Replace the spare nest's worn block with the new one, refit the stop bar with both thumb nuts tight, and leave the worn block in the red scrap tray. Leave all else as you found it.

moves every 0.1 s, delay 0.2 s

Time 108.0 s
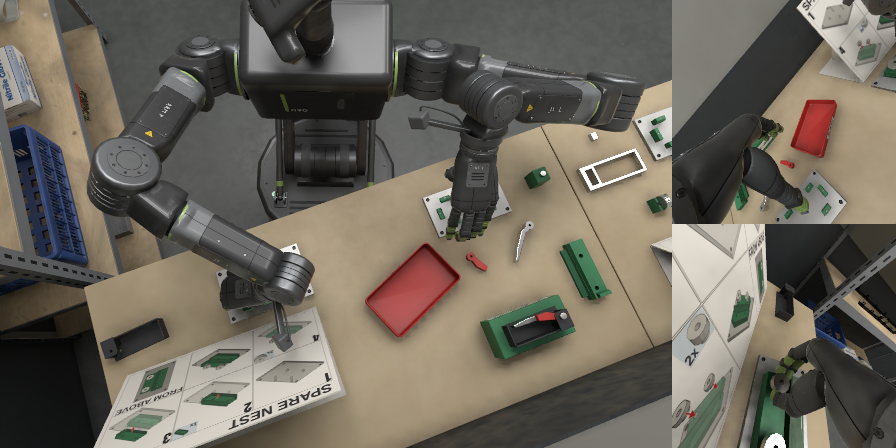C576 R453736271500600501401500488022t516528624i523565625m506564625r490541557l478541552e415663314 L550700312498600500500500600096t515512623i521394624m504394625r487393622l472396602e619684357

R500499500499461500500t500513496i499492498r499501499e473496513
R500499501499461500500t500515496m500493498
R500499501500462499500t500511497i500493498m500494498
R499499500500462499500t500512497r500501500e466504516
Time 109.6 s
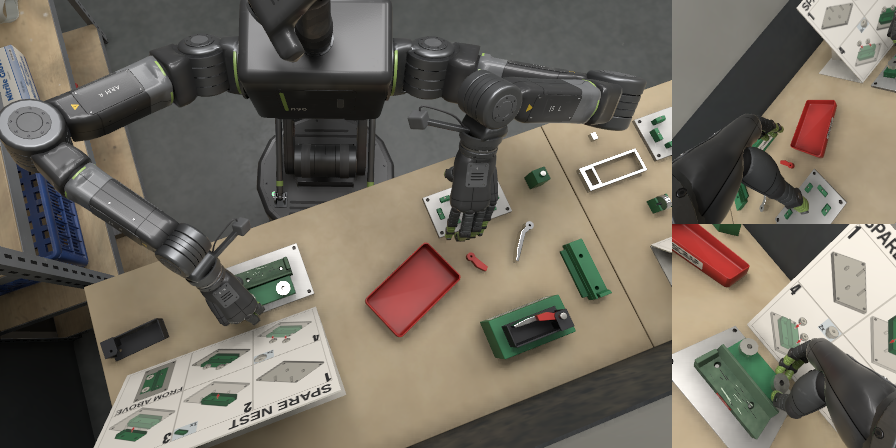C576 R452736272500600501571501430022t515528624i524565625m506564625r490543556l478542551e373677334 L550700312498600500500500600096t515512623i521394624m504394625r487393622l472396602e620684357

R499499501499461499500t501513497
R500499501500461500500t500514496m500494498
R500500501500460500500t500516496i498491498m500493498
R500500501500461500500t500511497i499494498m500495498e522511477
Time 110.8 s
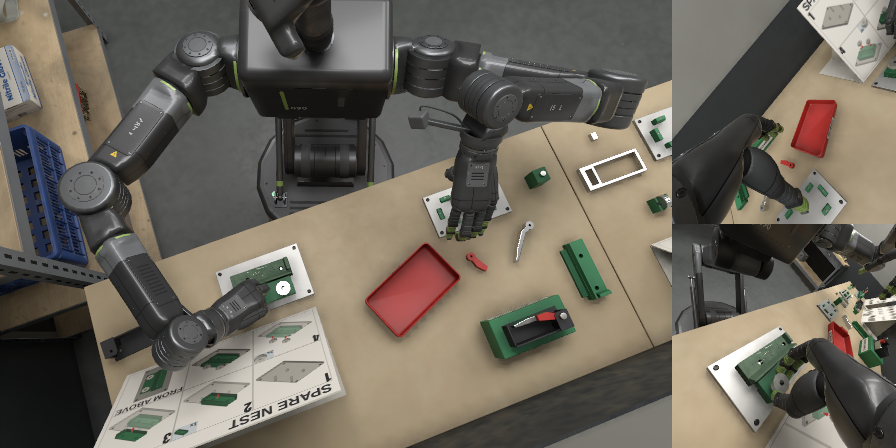C576 R451736271500600501570499571021t515528624i523565625m506564625r490543556l478542551e395690313 L550700312498600500500500600096t515512623i521394624m504394625r487393622l472396602e620684357

R499497501500499500500t501515496i499492498m500494498
Rt501516496i499491498m500492498
hold
hold
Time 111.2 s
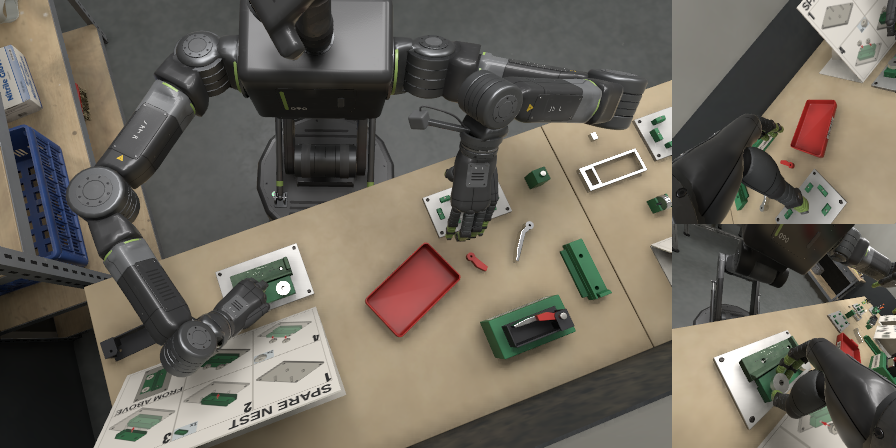C576 R451736271500600500565500576021t515528624i523565625m506564625r490543556l478542551e396690312 L550700312498600500500500600096t515512623i521394624m504394625r487393622l472396602e620684357

Rt501516495
R499496501
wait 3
R499496502t500507499i499496499m500496499
Rt500499500i500501500m500501500
hold
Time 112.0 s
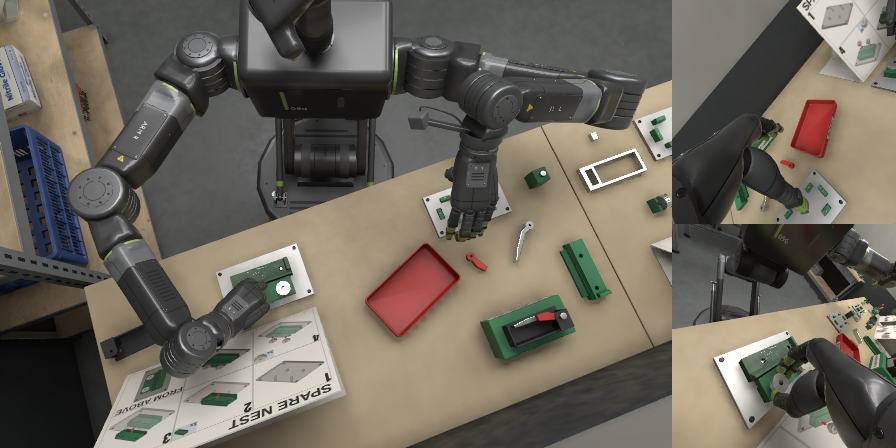C576 R451735271500600501565500576021t515528624i524565626m507564626r490543556l478542551e396690312 L550700312498600500500500600096t515512623i521394624m504394625r487393622l472396602e620684357

Rt500499500i500502500m500502500
Rt500499500i500502500m500502500
Rt501498500i500504500m500503500
Rt501492500i500508500m500510499r500499502l500499501
Rm500508499r500498506l501498505
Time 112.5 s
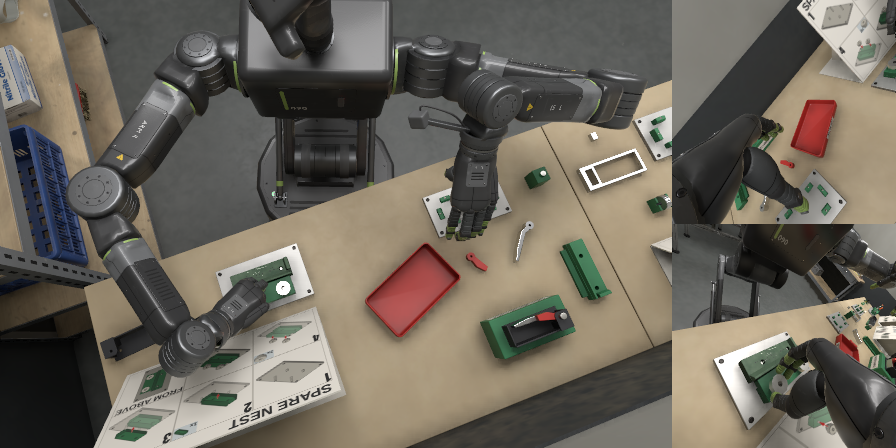C576 R451734271500600500565500576027t514525625i524567626m507567627r490543556l478542551e396690312 L550700312498600500500500600096t515512623i521394624m504394625r487393622l472396602e620684357

Rt500496500r500499504l500498504
R500499501r500497504l501499506
Rr500498504
Rl501499504
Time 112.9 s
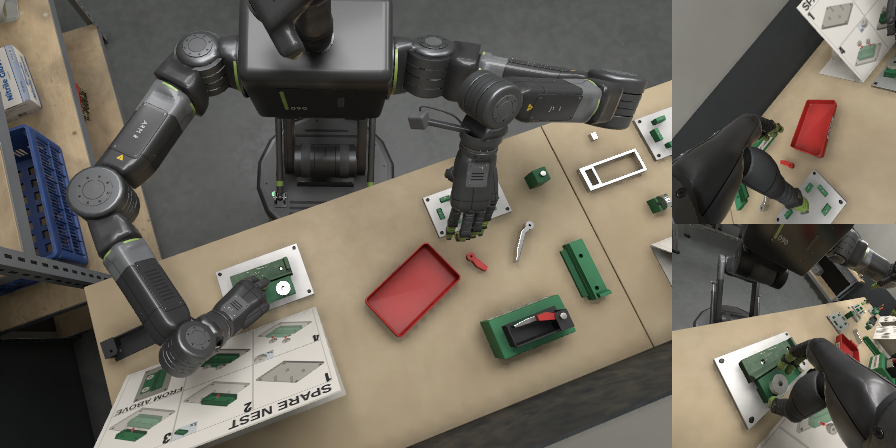C576 R451735271500600501565500576042t515519625i524575626m507575626r490541560l478540555e396690312 L550700312498600500500500600096t515512623i521394624m504394625r487393622l472396602e620684357

R499499501500505500500
R499500501500513500500r500500502l500500501e489497506
R499500501500525500500r500501501
R498499501499538500500r500501501
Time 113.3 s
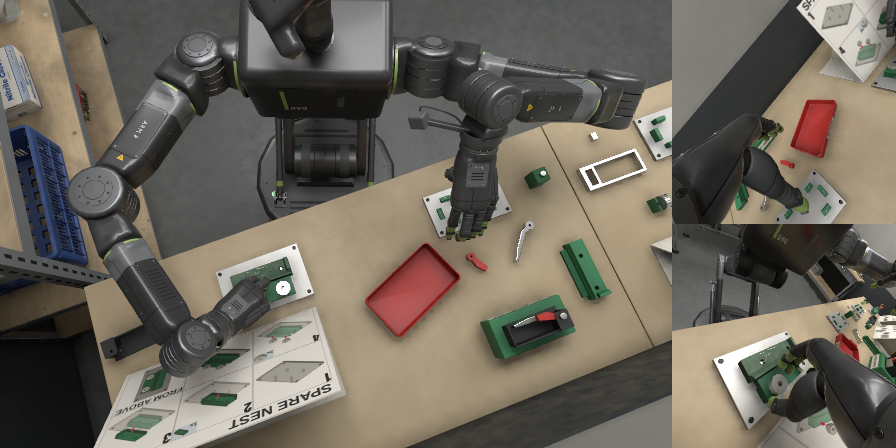C576 R451735271500600501566500575042t515519625i524575626m507576626r490539564l479539559e395690313 L550700312498600500500500600096t515512623i521394624m504394625r487393622l472396602e620684357

R498499501499548500500e461495527
R498499501500551500500
R499499501500551499500e468486530
R500498501499550499500
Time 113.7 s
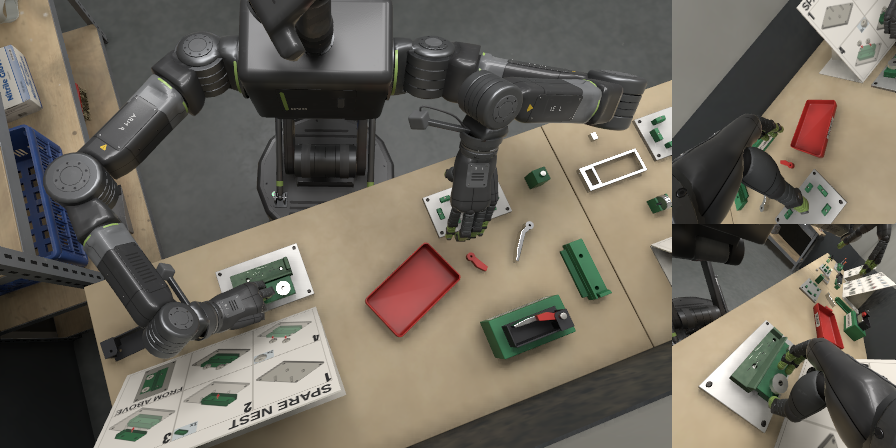C576 R451735271499600500594501535042t515519625i524575626m507576626r490540566l479539560e384689320 L550700312498600500501500600096t515512623i521394624m504394625r487393622l472396602e620684357

R500498502499548499500
R501498502499545499500e491473520
R500499501500541500500
R500498501500539500500e506466510
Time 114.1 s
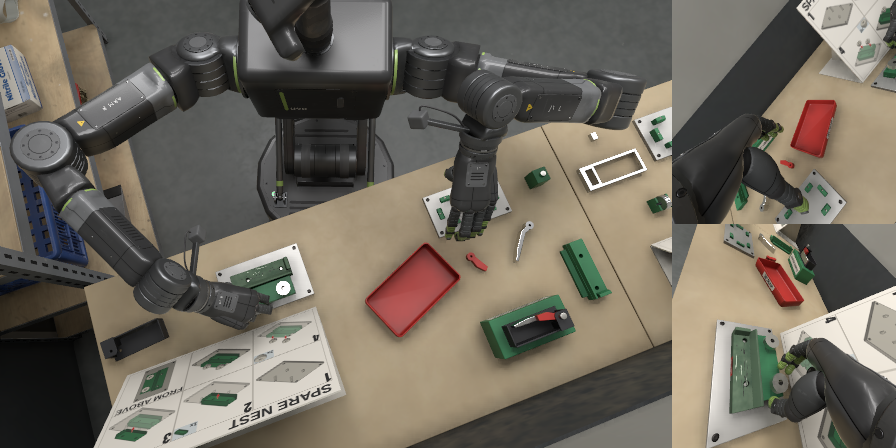C576 R451735272499600501594501467042t515519625i524575626m507576626r490540566l479539560e373682331 L550700312498600500500500600096t515512623i521394624m504394625r487393622l472396602e620684357

R500499501500538500500e509473505
R500498501500539500500e507490498
R500499501500541500500e507504490
R500498500499544500500
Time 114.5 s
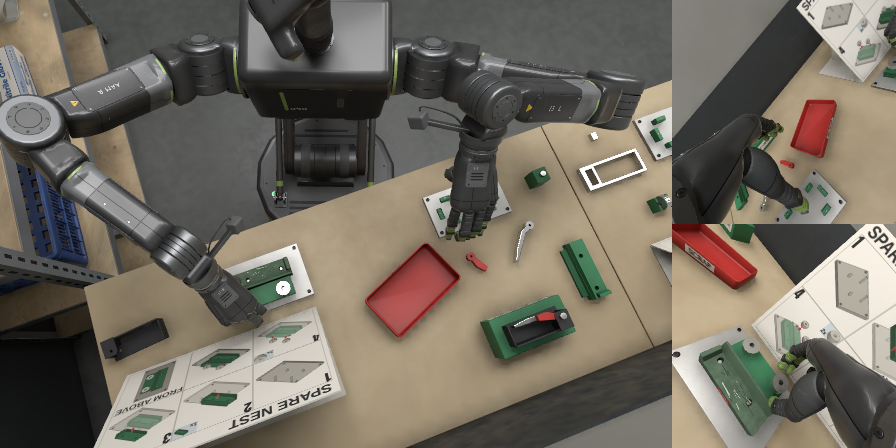C576 R452735273500600501557501418042t515519625i524575626m507576626r490540566l479539560e375670335 L550700312498600500500500600096t515512623i521394624m504394625r487393622l472396602e619684357

R500499500500547500500
R500498500500550500500
R500498500500552500500e542483476
R500499500500552501500
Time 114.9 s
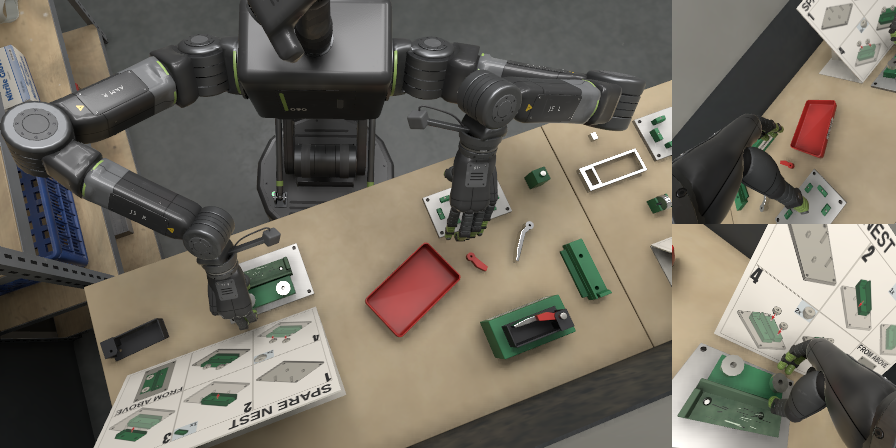C576 R452735272500600501507501400042t515519625i524575626m507576626r490540566l479539560e380669330 L549700312498600500500500600096t515512623i521394624m504394625r487393622l472396602e619684357

R500499501500551501500
R500500502501551501500e545495479
R499500502501551501500e545494483
R499500501501552500500e542497485
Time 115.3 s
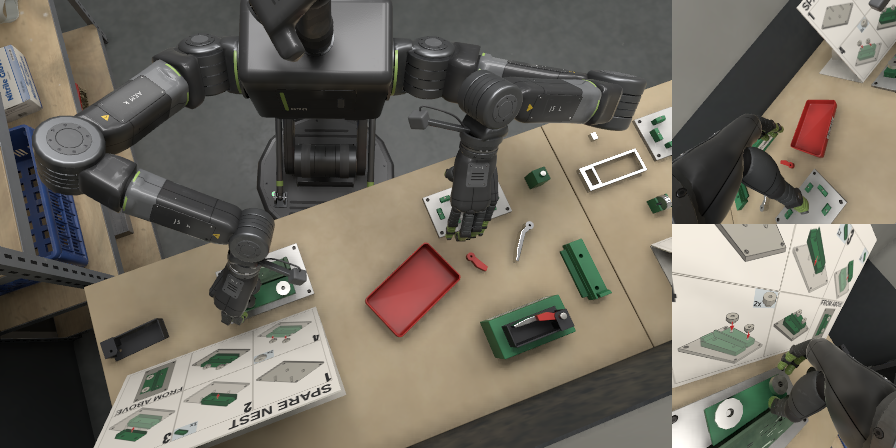C576 R453735271501600500440500420042t515519625i524575626m507576626r490540566l479539560e396664321 L550700312498600500500500600096t515512623i521394624m504394625r487393622l472396602e619684357

R500499501500551500500
R500500501501548500500
R500502502501537500500
R499503501500525500500
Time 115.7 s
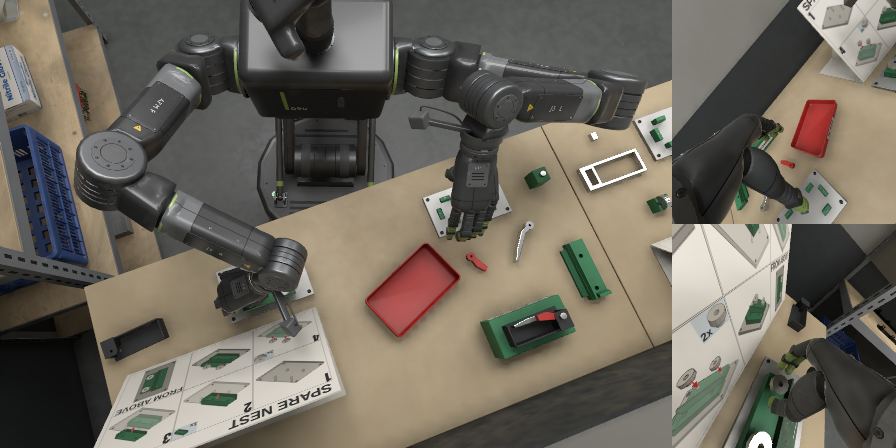C576 R453735271501600499402501479042t515519625i524575626m507576626r490540566l479539560e413663315 L550699312498600500500500600096t515512623i521394624m504394625r487393622l472396602e620684357

R499502502500512500500
hold
hold
R499499501m499500500
